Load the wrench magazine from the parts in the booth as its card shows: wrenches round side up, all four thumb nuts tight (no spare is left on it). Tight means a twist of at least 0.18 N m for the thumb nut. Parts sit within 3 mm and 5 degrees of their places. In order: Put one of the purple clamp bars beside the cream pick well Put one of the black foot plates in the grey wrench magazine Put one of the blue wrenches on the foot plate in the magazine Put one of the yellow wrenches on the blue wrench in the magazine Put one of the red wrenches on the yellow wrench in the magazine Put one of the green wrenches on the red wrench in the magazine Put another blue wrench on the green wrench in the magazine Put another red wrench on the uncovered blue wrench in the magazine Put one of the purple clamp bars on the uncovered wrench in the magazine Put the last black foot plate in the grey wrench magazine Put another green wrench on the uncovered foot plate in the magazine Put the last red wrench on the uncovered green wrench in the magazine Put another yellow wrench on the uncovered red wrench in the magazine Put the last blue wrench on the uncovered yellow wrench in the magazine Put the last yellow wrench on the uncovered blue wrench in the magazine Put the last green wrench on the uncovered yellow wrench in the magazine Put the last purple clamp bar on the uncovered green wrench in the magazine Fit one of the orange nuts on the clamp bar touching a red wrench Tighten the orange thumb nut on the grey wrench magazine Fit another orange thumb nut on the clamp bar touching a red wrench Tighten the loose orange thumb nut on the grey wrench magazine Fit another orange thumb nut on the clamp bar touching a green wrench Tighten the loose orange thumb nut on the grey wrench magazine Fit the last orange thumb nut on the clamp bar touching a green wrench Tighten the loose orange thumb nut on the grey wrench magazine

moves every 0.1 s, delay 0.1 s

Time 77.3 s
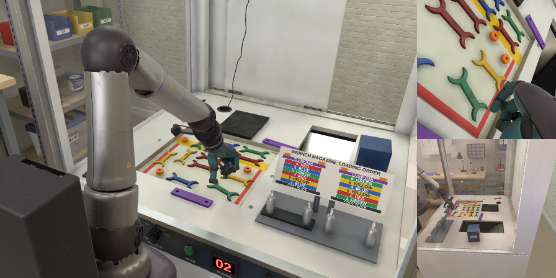C529 R509663470507592462550529582031t515515608i516579608m506543574r490540566l478539559e457549408

R443516536489502507500
R444515536490502507500
R449514534491502506500
R458511527493501505500
R469508519495501504500
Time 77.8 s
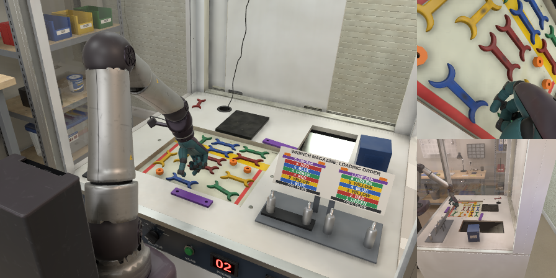C529 R486670486498586448548546574031t515515608i516579608m506543574r490540566l478539559e452555425

R482504510
R492502504499500501500
R498500500
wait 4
R501499499
R502499498
hold
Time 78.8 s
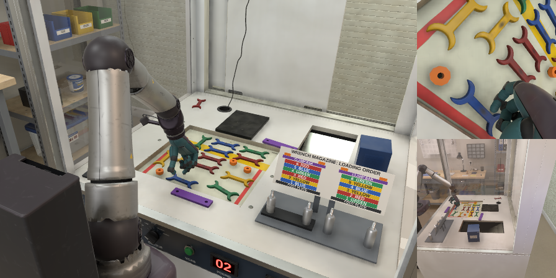C529 R479671490495584445547550572031t515515608i516579608m506543574r490540566l478539559e451559430

hold
hold
R500500499t500501499i500499500
R499504499t502512499i502488500
R498508499
R498512498i501494499
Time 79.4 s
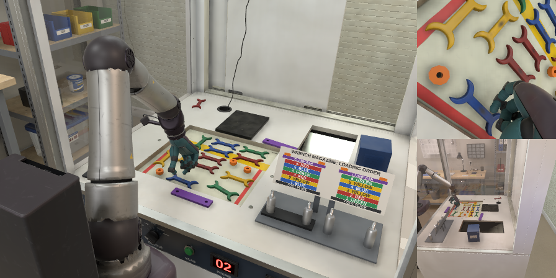C529 R479672490495584445547550573022t516521607i517572608m506543574r490540566l478539559e451559431

R498514498t500501499i500499499
R498513498t499497499i500497499m500500499r500500499
R499510499t500497499i500497500m500500501r500500501
R501506502t501502500m500500501
R502504506t501504500m500500501r500500501
